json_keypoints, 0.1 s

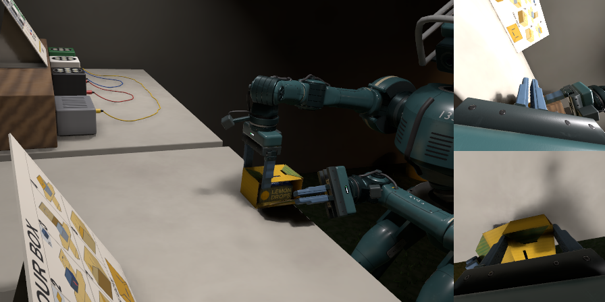R 598 -40 66, 0 0 -100, 0 -100 0, 88. L 558 93 70, 100 0 0, 0 -62 79, 6. Base. Camera 1059 760 474, -40 -85 -36, -92 39 9
{"right": {"points": [598.2, -40.4, 185.8, 598.5, 14.0, 65.9, 598.5, -94.3, 65.7]}, "left": {"points": [438.2, 92.9, 69.4, 558.2, 85.4, 79.9, 558.2, 101.4, 59.5]}, "base": [0.0, 0.0, 0.000]}

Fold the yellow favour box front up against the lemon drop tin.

{"right": {"points": [598.2, -40.2, 186.5, 598.3, 12.7, 66.6, 598.1, -92.8, 66.4]}, "left": {"points": [438.1, 93.1, 68.9, 558.1, 84.9, 80.3, 558.1, 102.2, 58.3]}, "base": [0.1, 0.0, 0.000]}
